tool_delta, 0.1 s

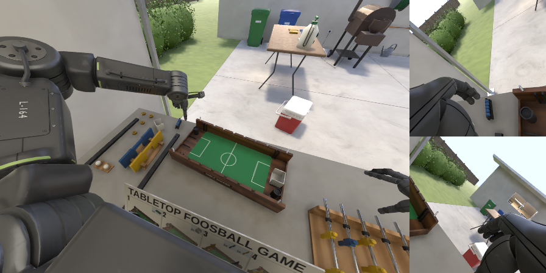R 478 386 139, 1 91 41, 3 -41 91, 81, tips 13 -10 103, 18 89 104, 3 89 105, -11 90 102, -24 88 86. L -92 388 494, 1 100 0, 21 -1 -98, 72, tips 13 3 104, 20 -81 105, 5 -82 105, -8 -33 56, -18 -33 50. Base. Camera 583, 0 75 66, 100 0 0

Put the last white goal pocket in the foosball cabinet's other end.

R500500500500500500500 L427431504501499482501t500501500i500501500m500500500r500500499l500500499 B500500500
